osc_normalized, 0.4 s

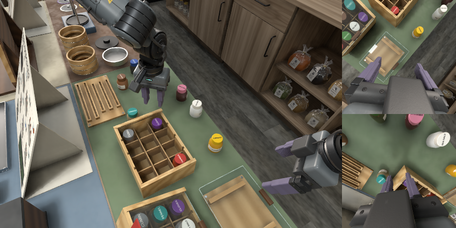R 272 -133 909, 0 0 -100, -7 100 0, 37. L 430 228 968, -11 -41 -91, -97 25 0, 94. Base. Camera 711 61 1415, -61 -19 -77, -31 95 1

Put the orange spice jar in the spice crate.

[-0.463, -0.180, -0.007, 0.000, -0.005, 0.089, 0.22, 0.000, 0.000, 0.000, 0.000, 0.000, 0.000, -1.00, 0.000, 0.000, 0.000]
